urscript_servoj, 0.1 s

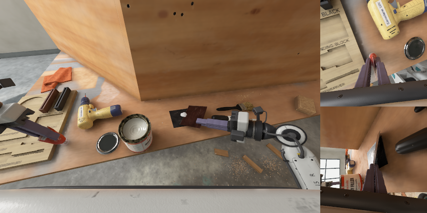R joints -18 35 14 126 -92 67 37, 388 -178 948, 43 79 -44, -21 -39 -90, 0. L joints 121 101 -117 120 98 -92 23, 307 412 977, 1 -20 -98, 3 -98 20, 15. Torso joints 404. Base. Head 0 52. Camera 144 0 1366, 62 0 -78, 0 -100 0
servoj([-0.3111, 0.6035, 0.2379, 2.1906, -1.5973, 1.1638, 0.6382]) # right
rq_move(255) # right
servoj([2.1186, 1.7646, -2.0429, 2.0973, 1.7036, -1.5987, 0.4021]) # left
rq_move(224) # left
set_torso([0.404])
set_base([0.000, 0.000, 0.0000])
set_head([0.0001, 0.9006])

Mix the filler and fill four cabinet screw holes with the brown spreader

servoj([-0.2373, 0.5913, 0.1540, 2.1970, -1.6748, 1.1609, 0.7060]) # right
servoj([2.1099, 1.6786, -2.0658, 2.0419, 1.7440, -1.6258, 0.0666]) # left
rq_move(233) # left
set_torso([0.402])
set_base([0.000, 0.000, 0.0002])
